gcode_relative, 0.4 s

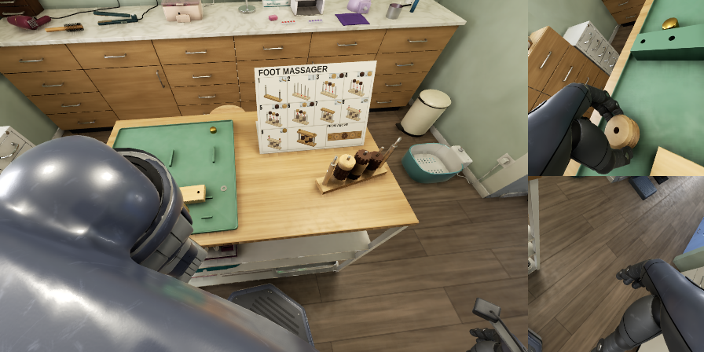R 276 -328 939, -17 12 -98, 80 -56 -21, 96, tips 15 -12 123, 21 106 124, 4 106 125, -13 107 122, -28 104 102. L 85 656 890, 0 0 -100, -1 -100 0, 41, tips 15 -19 124, 24 -75 125, 6 -75 125, -9 -40 60, -21 -40 54. Base. Head 33 56. Camera 91 41 1496, 47 31 -83, 55 -83 0

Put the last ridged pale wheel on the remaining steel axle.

T2 G91 G1 X15.2 Y-7.3 Z33.7 A0.0 B0.0 C-1.5 S26.3
T2 M100 (ring) 0.1 0.0 -1.3
T2 M100 (little) 0.0 -0.4 -1.1
